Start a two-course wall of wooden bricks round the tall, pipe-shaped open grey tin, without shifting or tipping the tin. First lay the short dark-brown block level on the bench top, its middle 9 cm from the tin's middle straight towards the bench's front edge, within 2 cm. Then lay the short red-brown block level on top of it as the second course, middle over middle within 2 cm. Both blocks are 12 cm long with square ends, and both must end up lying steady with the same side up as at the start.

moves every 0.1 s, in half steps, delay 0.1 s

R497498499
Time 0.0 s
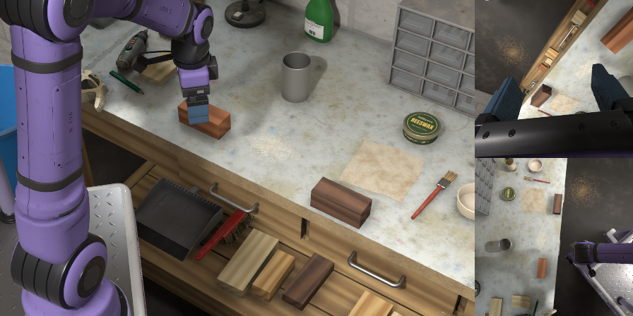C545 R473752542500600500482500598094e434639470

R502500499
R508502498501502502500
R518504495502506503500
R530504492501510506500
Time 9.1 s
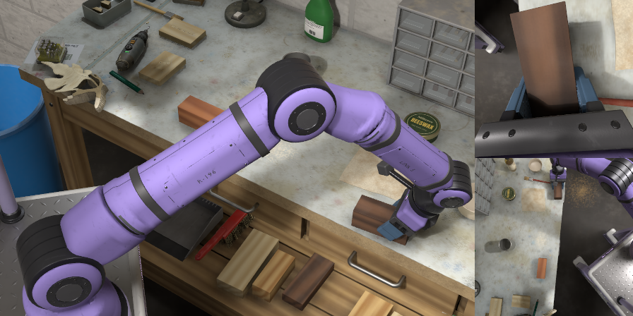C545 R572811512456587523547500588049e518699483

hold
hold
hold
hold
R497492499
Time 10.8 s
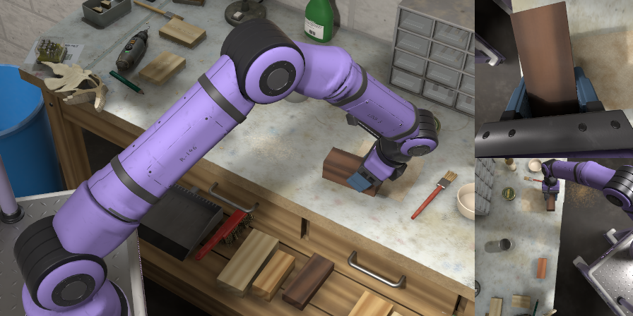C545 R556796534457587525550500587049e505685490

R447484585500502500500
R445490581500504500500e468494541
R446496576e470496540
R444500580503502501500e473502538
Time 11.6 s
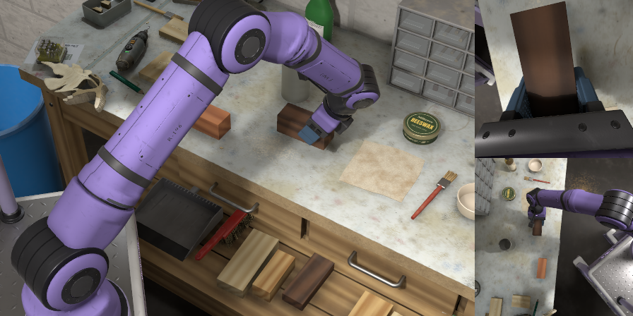C545 R533796569458587527554499584049e492683507

R459512574500504500500
R464514566
R465514561
R471514555502502499500
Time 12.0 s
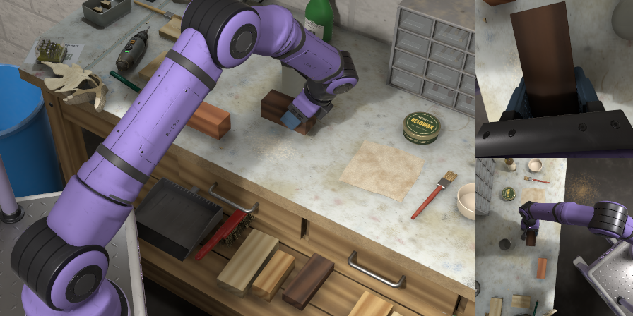C545 R525799584458587527555500583049e489687515

R474516551
R483516539500502500500
R485514531
R490512519
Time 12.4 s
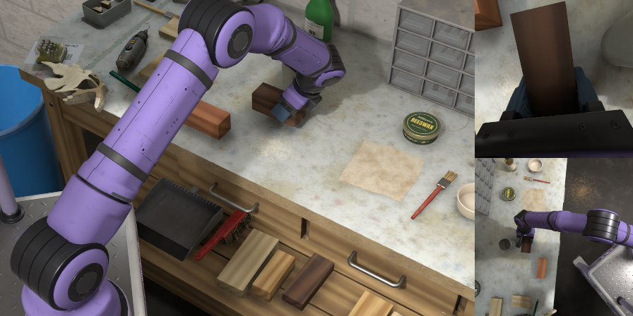C545 R520803595459587528556500583049e487692521

R492504511
R495500503
hold
hold
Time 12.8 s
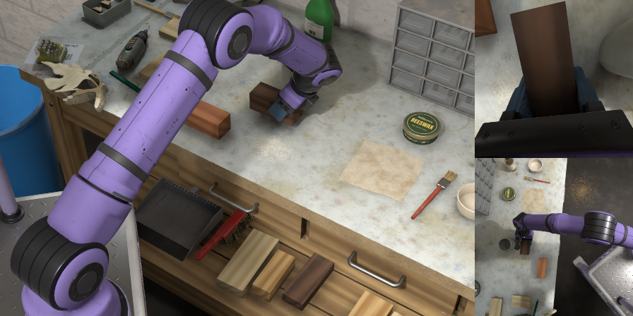C545 R519805597459587528556500583049e486694523

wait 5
R499498498500502500500
R499502503
R498504505
R498504508
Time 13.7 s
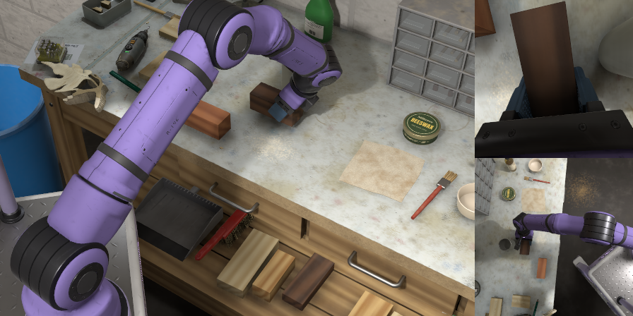C545 R519806597459587528557500582049e486694523

R499504507
R499502507
R498502505
R498504505
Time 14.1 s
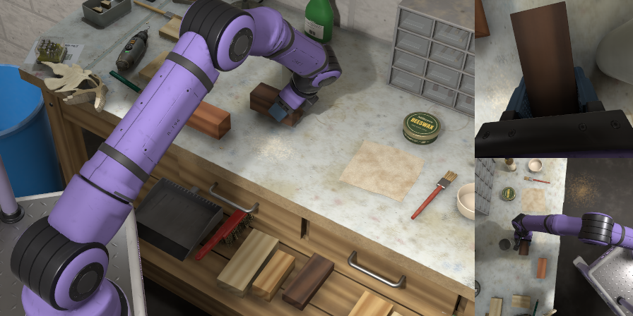C545 R519807599459587528557500582049e487697525

R498506505
R498506505
R498506505
R499506503
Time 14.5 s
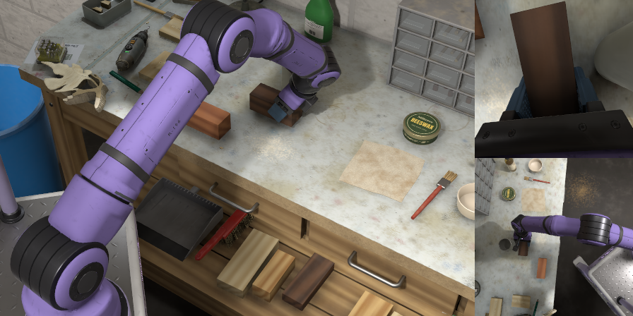C545 R519809601459587528557500582049e487698526

R498504501
R499502498
R498502497
R498502497
